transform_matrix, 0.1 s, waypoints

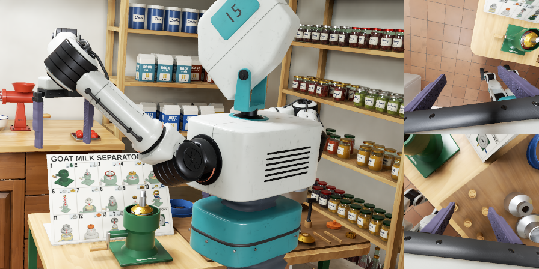R 401 -232 958, 0 1 -100, 44 -90 -1, 82. L 426 310 1208, 0 0 -100, 0 -100 0, 128. Base. Camera -799 1010 1530, 70 -69 -20, -69 -72 8
right matrix: 0.900 0.436 0.003 0.401 0.436 -0.900 0.008 -0.232 0.007 -0.006 -1.000 0.958; gripper: 0.082
left matrix: 1.000 0.000 0.000 0.426 0.000 -1.000 -0.001 0.310 0.000 0.001 -1.000 1.208; gripper: 0.128
base: 0.000 0.000 0.000

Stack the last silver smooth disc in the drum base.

right matrix: 0.900 0.436 0.002 0.378 0.436 -0.900 -0.002 -0.300 0.001 0.002 -1.000 0.934
left matrix: 1.000 0.000 0.000 0.426 0.000 -1.000 0.000 0.309 0.000 0.000 -1.000 1.207
base: -0.001 0.000 0.001
